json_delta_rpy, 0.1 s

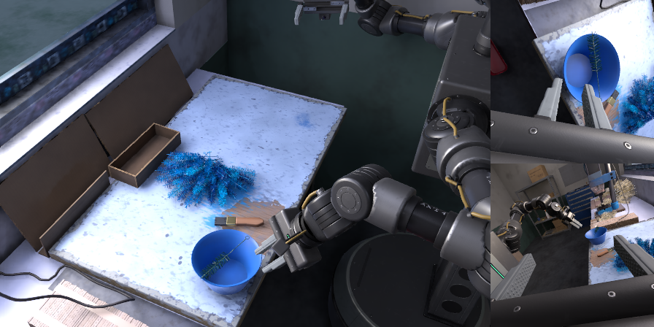R 472 -55 362, -16 98 -7, 98 15 -14, 110. L 354 587 150, 55 11 -83, 70 -61 38, 29. Camera 149 1142 955, 30 -67 -68, -91 -41 0

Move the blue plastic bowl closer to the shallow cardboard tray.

{"left": {"position": {"x": 2.6, "y": 1.3, "z": -8.5}, "rotation": {"roll": -1.5, "pitch": -0.3, "yaw": 1.8}, "grip": 0.25}}
